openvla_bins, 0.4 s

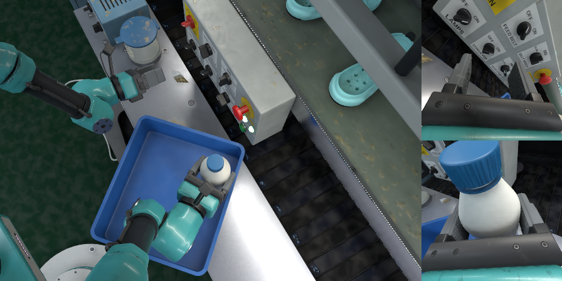R 12 73 920, 50 -72 49, 86 47 -19, 71. L -150 -183 1044, 87 -40 27, 40 29 -87, 59. Camera 1117, -1 -35 -94

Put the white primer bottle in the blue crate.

90 125 180 128 124 119 167 128 128 128 128 128 128 159
